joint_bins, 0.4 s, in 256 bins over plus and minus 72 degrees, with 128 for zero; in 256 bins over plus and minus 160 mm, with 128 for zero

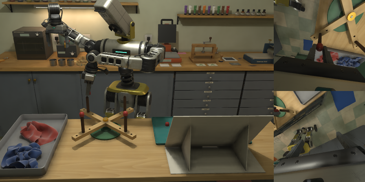R joints 15 113 26 114 -48 115 -144, 251 -353 409, 0 0 -100, 0 -100 0, 110. L joints 93 4 -85 89 -90 84 13, 401 -101 195, 6 -19 -98, 96 30 0, 23. Torso joints 466. Base. Camera 1553 485 761, -88 -23 -40, -26 97 1

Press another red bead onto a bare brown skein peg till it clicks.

128 128 128 128 128 128 128 255 127 125 127 124 127 127 127 0 128 128 128 128
